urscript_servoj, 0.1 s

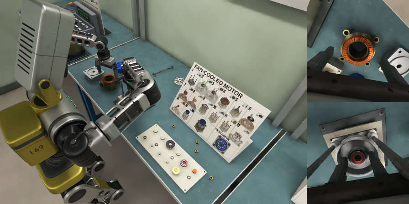R joints 101 -2 -108 76 -75 76 -106, 439 71 78, 0 0 -100, 0 100 0, 50. L joints 119 61 -124 111 100 -77 68, 411 288 103, 0 0 -100, -40 92 0, 110. Torso joints 429. Base. Camera 23 -614 863, 43 53 -73, 77 -64 0
servoj([1.7593, -0.0357, -1.8796, 1.3178, -1.3040, 1.3209, -1.8486]) # right
rq_move(140) # right
servoj([2.0727, 1.0579, -2.1619, 1.9286, 1.7500, -1.3525, 1.1944]) # left
rq_move(0) # left
set_torso([0.429])
set_base([0.000, 0.000, 0.0000])

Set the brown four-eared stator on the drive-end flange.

servoj([1.8004, -0.0143, -1.8487, 1.3386, -1.2793, 1.3585, -1.8496]) # right
set_base([0.000, 0.000, -0.0001])
